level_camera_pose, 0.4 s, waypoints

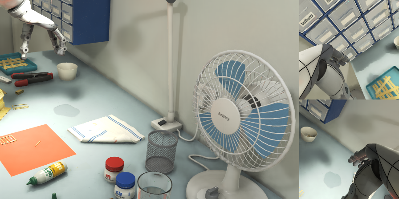R -301 398 1074, 0 100 0, 78 0 62, 98, tips 9 -6 134, 25 108 136, 7 109 135, -11 109 131. L -572 347 1517, 0 100 0, -79 0 -61, 104, tips 9 10 133, 25 -112 135, 7 -113 135, -11 -113 131. Camera 618, 4 44 90, 100 -9 0
R425599519500600500578500562098t500500500i500500500m500500500r500500500 L357587629500600500421500439104t500500500i500500500m500500500r500500500

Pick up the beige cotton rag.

R432620518500600501572500569067t503516500i500483499m500482500r500483500
